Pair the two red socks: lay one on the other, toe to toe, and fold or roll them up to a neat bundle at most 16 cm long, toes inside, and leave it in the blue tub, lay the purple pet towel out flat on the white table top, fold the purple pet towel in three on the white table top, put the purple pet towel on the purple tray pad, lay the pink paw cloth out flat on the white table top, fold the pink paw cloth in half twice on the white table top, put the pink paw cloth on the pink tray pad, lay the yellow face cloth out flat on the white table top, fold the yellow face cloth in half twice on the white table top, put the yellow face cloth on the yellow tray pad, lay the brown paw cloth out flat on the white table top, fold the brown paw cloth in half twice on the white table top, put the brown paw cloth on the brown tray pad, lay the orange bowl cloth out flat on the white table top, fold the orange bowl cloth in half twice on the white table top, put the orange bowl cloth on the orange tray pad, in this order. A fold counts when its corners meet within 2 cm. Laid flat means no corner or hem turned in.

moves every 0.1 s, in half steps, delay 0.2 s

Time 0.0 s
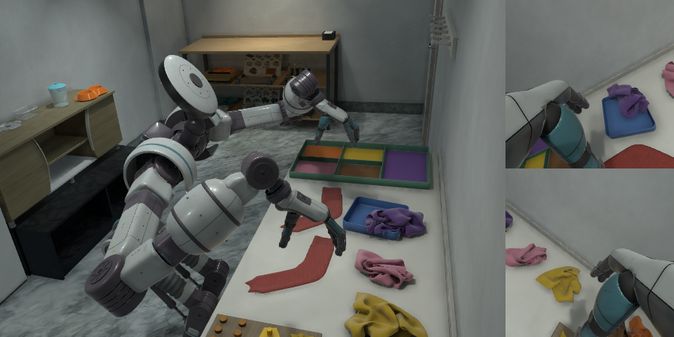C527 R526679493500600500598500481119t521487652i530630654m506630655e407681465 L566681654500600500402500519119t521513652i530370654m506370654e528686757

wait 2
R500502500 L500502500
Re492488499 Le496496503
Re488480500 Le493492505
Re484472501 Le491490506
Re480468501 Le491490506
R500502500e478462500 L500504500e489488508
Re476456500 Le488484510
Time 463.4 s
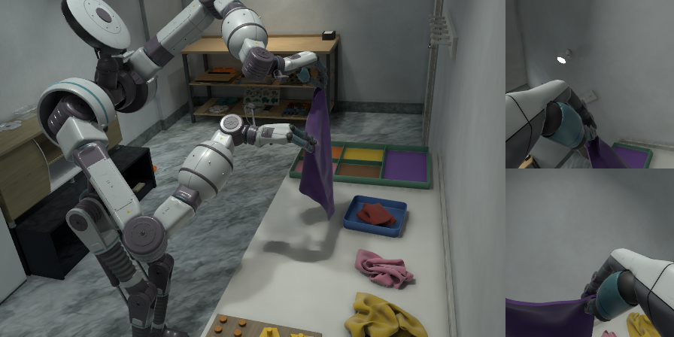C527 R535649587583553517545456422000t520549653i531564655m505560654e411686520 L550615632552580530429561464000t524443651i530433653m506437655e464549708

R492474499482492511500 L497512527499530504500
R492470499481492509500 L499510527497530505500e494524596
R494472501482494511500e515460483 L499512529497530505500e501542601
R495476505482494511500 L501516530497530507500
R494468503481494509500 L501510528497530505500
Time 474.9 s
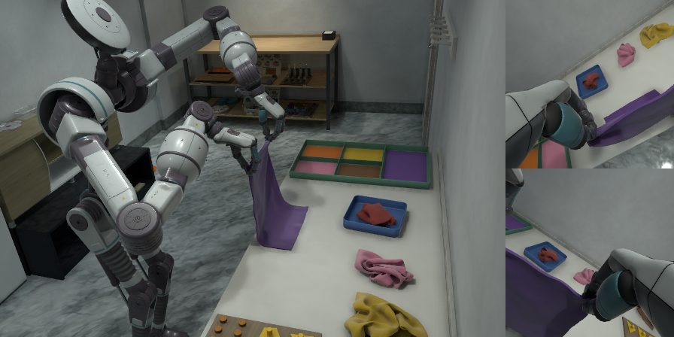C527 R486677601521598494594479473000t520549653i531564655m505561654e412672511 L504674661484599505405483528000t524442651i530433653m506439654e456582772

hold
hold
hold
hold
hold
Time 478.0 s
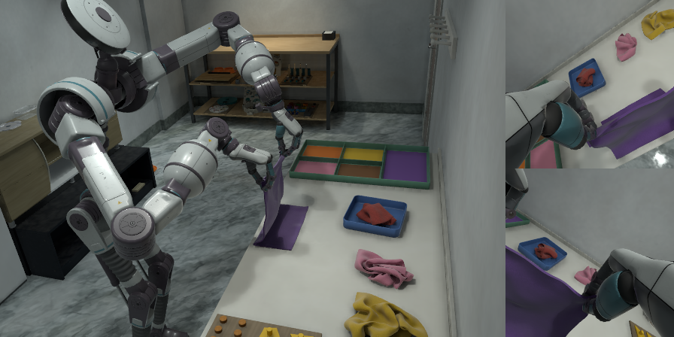C527 R498691597521598494594479473000t520549653i531564655m505561654e407675509 L517688655476597507407475527000t524442651i530433653m506439654e466587760

R502500500
R506504497 L506504499
R511512496 L512512498
R519520493500500498500 L519520495500500498500
R525526492499500496500 L525526494
R529530491499500496500 L527528493499500496500
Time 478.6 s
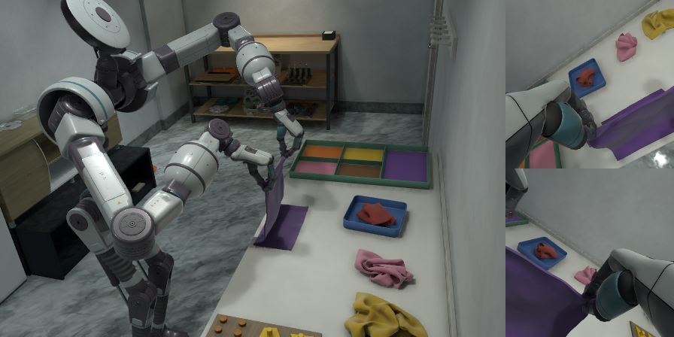C527 R501693596521598494594478473000t520549653i531564655m505561654e407676510 L520690655476597507407475527000t524442651i530433653m506439654e468589759

R529532491499500496500 L527530491499500496500e513512481
R527532491499500496500 L529532491499498494500
R527532491499500494500 L529532491
R527536493499500494500 L527536493497500496500
R527536493497500494500e498510502 L529534493497500494500
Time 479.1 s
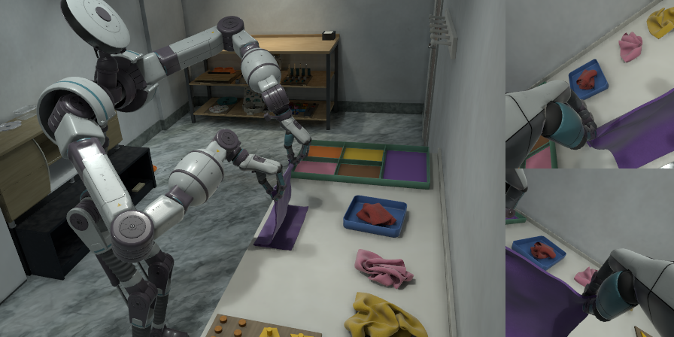C527 R507700594524597494593476473000t520549653i531564655m505561654e406678510 L527697653479598507406478527000t524442651i530433653m506439654e470592755

R529534493497500494500 L531534493499500494500e513518483
R531534491499500494500 L531536491499500494500
R529536491499500494500 L531534491499500494500
R527538489499500494500 L529536491497500494500
R523538492499500494500 L525538494e509538492
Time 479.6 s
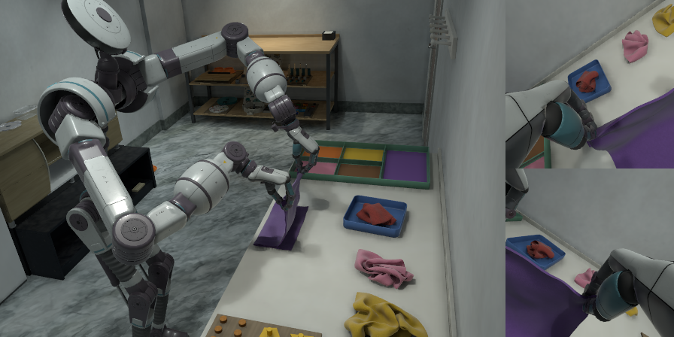C527 R516710591528596492592470473000t520549653i531564655m505561654e405682512 L535708650483598506405482527000t524442651i530433653m506439654e475599749

R519538495499500492500 L519538495499500494500e506548501
R512538498 L510538498499500494500
R502542500499500494500 L500542502499500494500
R494536501e484512501 L494540503497500492500
R483542505499500494500 L485542505497500492500
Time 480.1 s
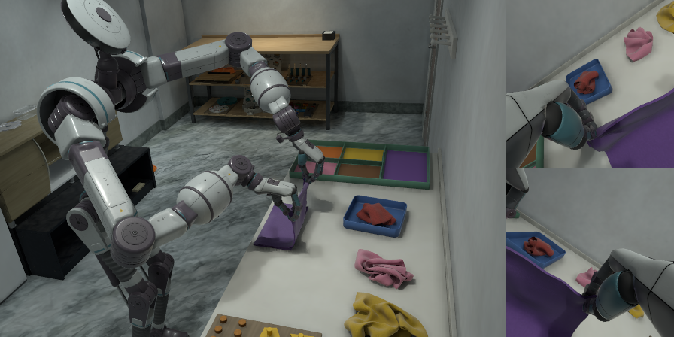C527 R521721590533594491590466473000t520549653i531564655m505561654e403686514 L540718649487599505405486527000t524442651i530433653m506439654e477609748

R479538506 L477542506499500494500
R475538508499500496500 L475538508499500494500
R475530506497500496500 L473534509
R471530507497500496500 L471530509497500496500
R467526508e481510495 L465528510e495516515
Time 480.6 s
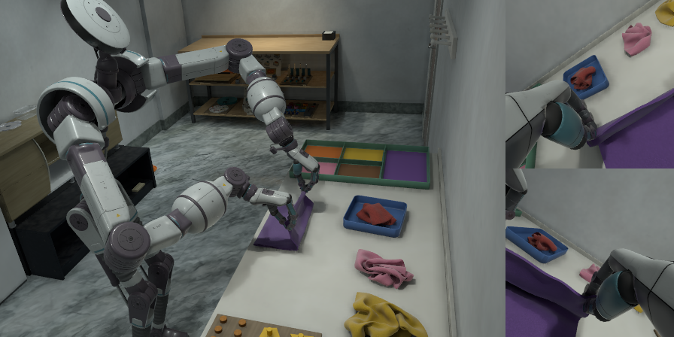C527 R515730592536593490589462474000t520549653i531564655m505561654e397691515 L535728651492600503404492527000t524442651i530433653m506439654e476616751

R463524510500500498500 L463526510500500498500
R463520510500500498500 L463522510500500498500
R463518510500500498500 L465518510500500498500
R471512509500500498500 L471512511500500498500
R477510510 L477510508
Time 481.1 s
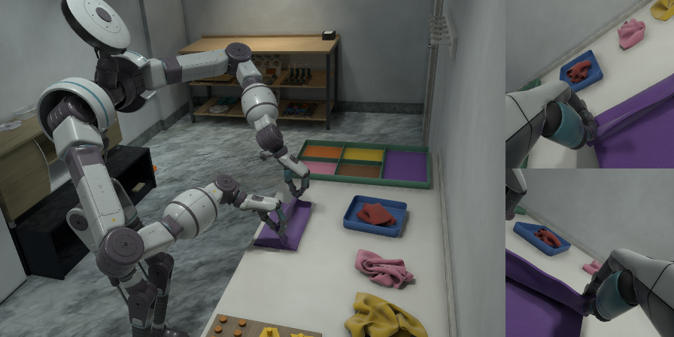C527 R506736594539592489588460474000t520549653i531564655m505561654e391694514 L526734653495600502404495528000t524442651i530433653m506439654e474621756

L487506504
R496504501
L500500500
hold
hold
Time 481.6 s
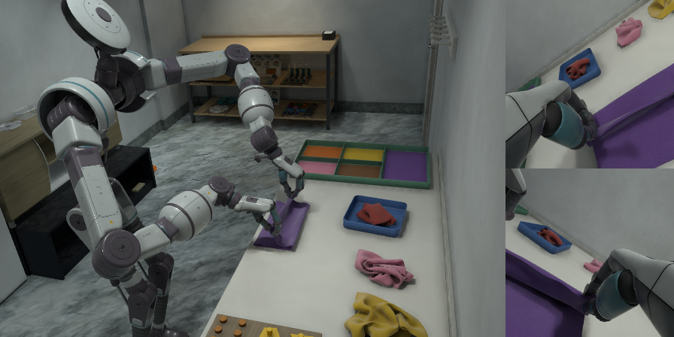C527 R503737595539591489588459474000t520549653i531564655m505561654e389695514 L522736654495600502404495528000t524442651i530433653m506439654e472622758

hold
R494502503 L496504501500500498500
R489506504498500498500e497498496 L492508503e498502502
R483510505 L487514504499500496500
R481508505500500498500 L483514505
R475514508 L477518506499500496500
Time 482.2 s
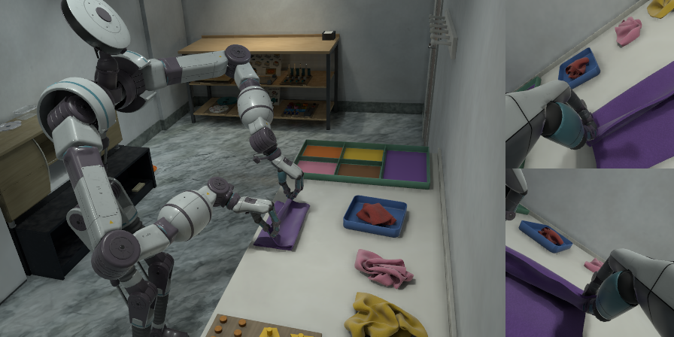C527 R501738596540591488587458474000t520549653i531564655m505561654e389695514 L521737655497600502404497528000t524442651i530433653m506439654e472623759

R473514509500500498500 L479516508499500494500
R473512507 L479518508497500494500
R473514507500500498500 L479520506497500494500
R475510506 L477518506e493514507
R475512506498500498500 L481516505499500496500
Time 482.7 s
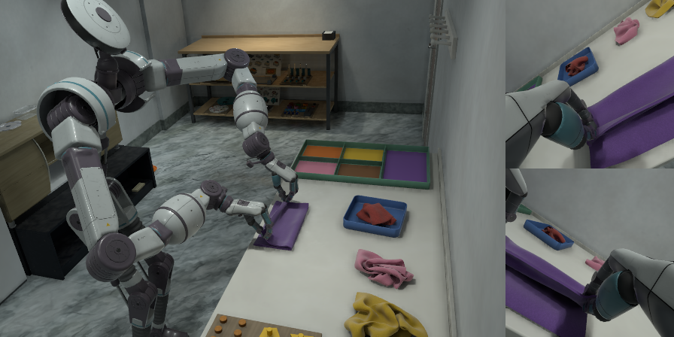C527 R495742598541590488587457474000t520549653i531564655m505561654e384698514 L515742656501600500404501528000t524442651i530433653m506439654e470629762

R483508505 L485510505499500496500
R487510504500500498500 L487512504500500498500
R492502501 L494506503t501476488
hold
hold
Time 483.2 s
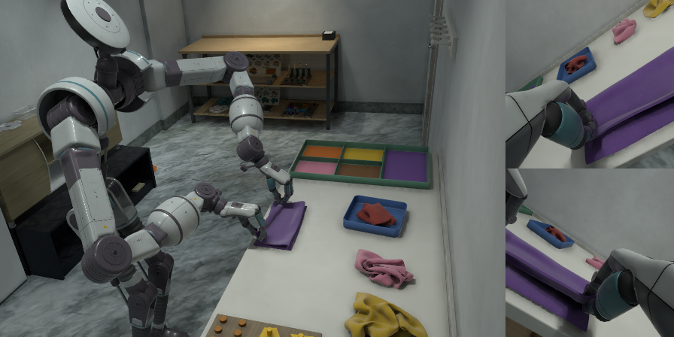C527 R490744599543590488586456475000t520549653i531564655m505561654e381699514 L512744657504600499404504528000t524442651i530433653m506439654e469631763

R500502500
hold
hold
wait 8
R500500500501500504500 L498502502
R500500500501500506500e509492494 L496502503
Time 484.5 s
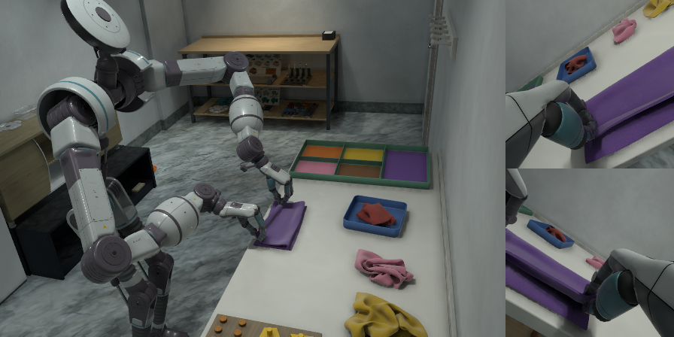C527 R490744599543590488586456475000t520549653i531564655m505561654e381699514 L512744657504600499404504528000t524442651i530432653m506439654e469631763

R500500500501500506500 L494502503
R498500500501500506500
R498500500503500506500 L496502501
R498498500503500506500 L494502501
hold
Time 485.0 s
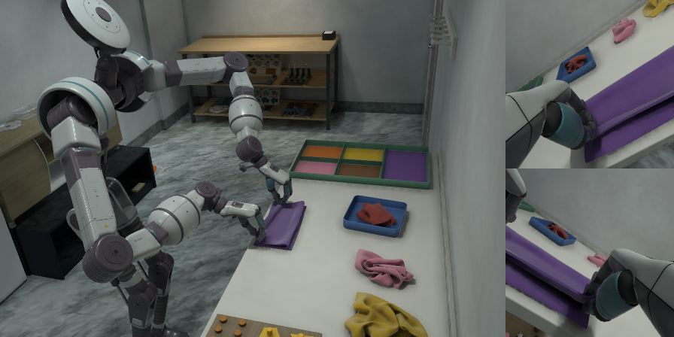C527 R489744599538592489588461474000t520549653i531564655m505561654e383698514 L511745658504600499404504528000t524442651i530432653m506439654e468632764

hold
hold
L494500503t501477489
L489500504t500487493i499508496m500501497
L487500506t498508500i500495500m499488500
L489498506t498518502i500487502m500484501
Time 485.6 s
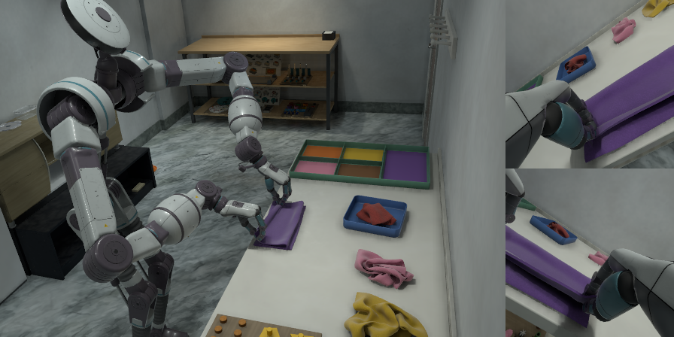C527 R489744599536593490589462474000t520549653i531564655m505561654e383698514 L510745658504600499404504528000t524442651i530432653m506439654e468632765

L493496505t498523503i500486502m500484501e499492504
L494494503t499519502i500486502m500487501
L496490503i500492501
L498482502t500501500i500499500m500499501
R500500500 L500472502t500502500m500499500
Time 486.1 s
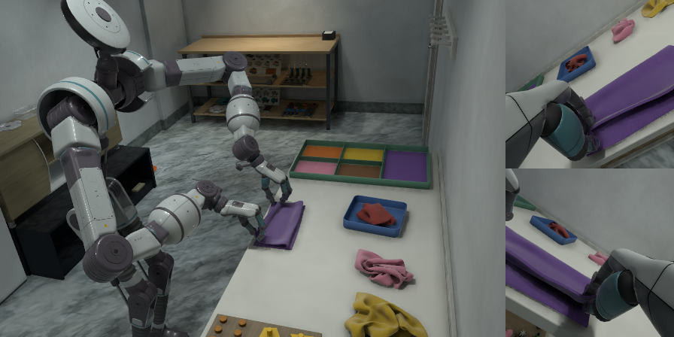C527 R489744599536593490589462474000t520549653i531564655m505561654e383698514 L507744659504600499404504528026t522464653i530416655m506420654e467631766

L500468502m500499500
L500478500
hold
hold
hold
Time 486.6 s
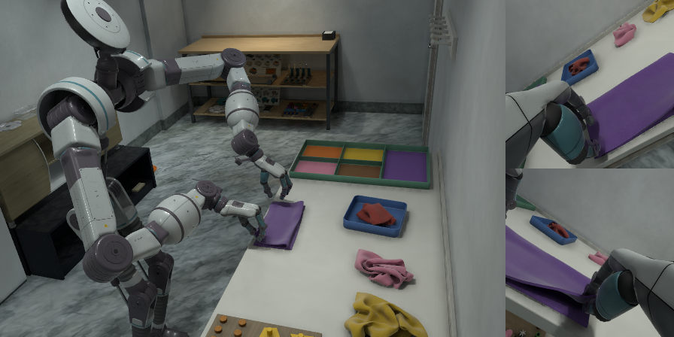C527 R489744599537593490589462474000t520549653i531564655m505561654e383698514 L507738660504600499404504528030t522467653i530416655m506417654e466628768

L500496500m500499500
R498498500t504528488i498482492m501493496 L502482498t500501500i500499500e502484500
R498496500t503510495i499500498m501505499 L503464495t500502500m500498500
R498494498t501492499i499515501m501513500 L506458487
R496494499t501486500i499517500m501518501 L507464481t500502500i500499500m500498500
